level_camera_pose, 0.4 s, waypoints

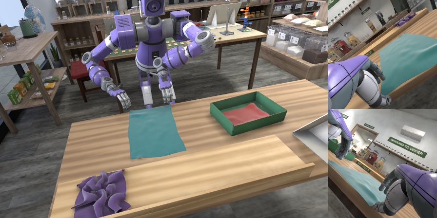R -255 622 951, 41 74 -53, 45 -67 -59, 28, tips 15 25 124, 21 68 125, 4 69 125, -13 69 121. L -37 622 997, 6 97 -25, -21 26 94, 39, tips 15 -20 124, 21 -74 126, 4 -74 125, -13 -74 122. Base. Camera 658, -4 57 82, 100 7 0
R436656488541574447545433441028t500500500i500500500m500500500r500500500 L491655499506597475479526594039t500500500i500500500m500500500r500500500 B500500500

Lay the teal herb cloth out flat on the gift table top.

R436653493529576443535436432040t500495500i500505500m500505500r500505500 L490654499510589455481546587040t500501500i500501500m500499500 B501500500
